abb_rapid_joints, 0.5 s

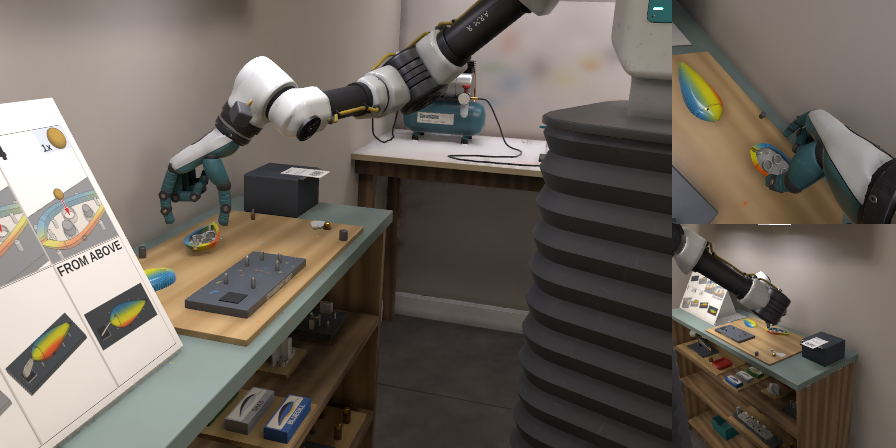R joints -8 53 99 20 -68 63, 415 -556 60, 0 1 -100, 66 -75 -1, 45, tips 15 6 124, 15 88 125, 6 43 74, -10 40 66, -22 39 59. Torso joints 422. Base. Camera 1009 275 352, -71 -65 -28, -68 73 3
MoveAbsJ [-7.7,52.6,98.6,19.6,-67.6,63.3], vmax, fine, tool0;
g_MoveTo 45.0;
Set_thumb [15.1,5.6,124.5];
Set_index [15.5,87.8,125.3];
Set_middle [6.1,43.4,73.9];
Set_ring [-10.1,40.0,66.0];
Set_little [-21.7,39.3,59.4];
Set_torso [421.6];
Set_base [0.0,0.0,0.0];

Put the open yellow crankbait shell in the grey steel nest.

MoveAbsJ [-8.0,52.2,98.8,18.4,-67.6,64.0], vmax, fine, tool0;
g_MoveTo 45.2;
Set_thumb [15.1,5.5,124.5];
Set_index [15.5,88.0,125.3];
Set_middle [6.1,43.4,74.0];
Set_little [-21.4,39.3,59.5];
